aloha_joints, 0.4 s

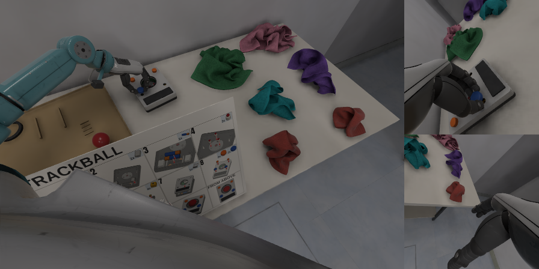R joints -7 53 26 130 54 -84 18, 392 -410 189, 0 0 -100, 100 0 0, 96, tips 15 -12 123, 21 106 124, 4 106 125. L joints 23 56 -19 87 78 -56 -33, 497 394 65, 3 -2 -100, -82 58 -3, 17, tips 15 -29 124, 24 -61 125, 6 -62 126. Torso joints 331. Base. Head 20 60. Camera 122 23 570, 47 17 -87, 34 -94 0
[0.407, 0.980, -0.324, 1.526, 1.366, -0.983, -0.584, 0.18, 0.015, -0.029, 0.124, 0.024, -0.061, 0.125, 0.006, -0.062, 0.126, -0.120, 0.930, 0.459, 2.271, 0.936, -1.468, 0.322, 1.00, 0.015, -0.012, 0.123, 0.021, 0.106, 0.124, 0.004, 0.106, 0.125, 0.331, 0.000, 0.000, 0.000, 0.349, 1.049]

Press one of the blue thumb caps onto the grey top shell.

[0.378, 0.978, -0.314, 1.527, 1.374, -0.952, -0.612, 0.03, 0.015, -0.040, 0.122, 0.023, -0.059, 0.124, 0.006, -0.056, 0.123, -0.119, 0.930, 0.459, 2.271, 0.936, -1.468, 0.322, 1.00, 0.015, -0.012, 0.123, 0.021, 0.106, 0.124, 0.004, 0.106, 0.125, 0.331, 0.000, 0.000, 0.000, 0.348, 1.051]
